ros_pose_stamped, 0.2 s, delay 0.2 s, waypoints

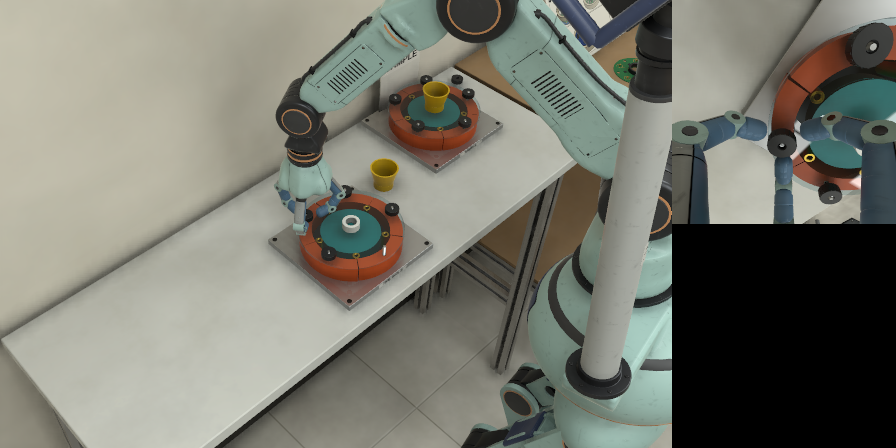R 472 175 896, 0 0 -100, -100 4 0, 34, tips 0 -26 133, 22 12 133, -21 12 132. Base. Camera -186 945 1932, 42 -55 -72, -79 -61 1
pose: {position: {x: 0.4721, y: 0.1748, z: 0.8957}, orientation: {x: 0.694, y: -0.720, z: 0.000, w: 0.001}}
gripper: {position: 0.0344}
thumb: {thumb_x: 0.0000, thumb_y: -0.0260, thumb_z: 0.1331}
index: {index_x: 0.0220, index_y: 0.0121, index_z: 0.1327}
middle: {middle_x: -0.0215, middle_y: 0.0119, middle_z: 0.1321}
base: {forward: 0.0000, left: 0.0000, turn_left: 0.000}

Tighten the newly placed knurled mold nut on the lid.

pose: {position: {x: 0.4729, y: 0.1752, z: 0.8952}, orientation: {x: 0.692, y: -0.722, z: 0.000, w: 0.001}}
gripper: {position: 0.0202}
thumb: {thumb_x: 0.0000, thumb_y: -0.0220, thumb_z: 0.1323}
index: {index_x: 0.0180, index_y: 0.0108, index_z: 0.1320}
middle: {middle_x: -0.0177, middle_y: 0.0108, middle_z: 0.1321}
base: {forward: -0.0001, left: -0.0007, turn_left: 0.000}
